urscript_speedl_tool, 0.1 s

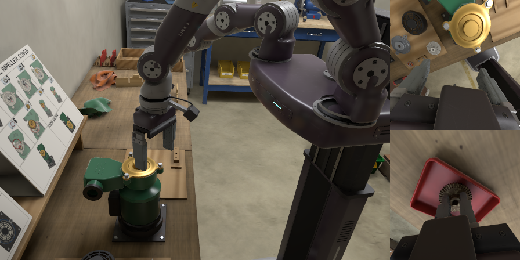R -120 714 1312, 0 100 -1, -94 0 35, 21. L -67 449 647, 0 100 0, 54 0 84, 94. Base. Camera 732, 3 50 86, 100 -6 0

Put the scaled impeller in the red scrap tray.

speedl(in_tool([0.000, 0.000, 0.000, 0.00, 0.00, 0.00]), a=5) # right
rq_move(157) # right
speedl(in_tool([0.000, 0.000, 0.000, 0.00, 0.00, 0.00]), a=5) # left
rq_move(0) # left
set_base([0.000, 0.000, 0.00])
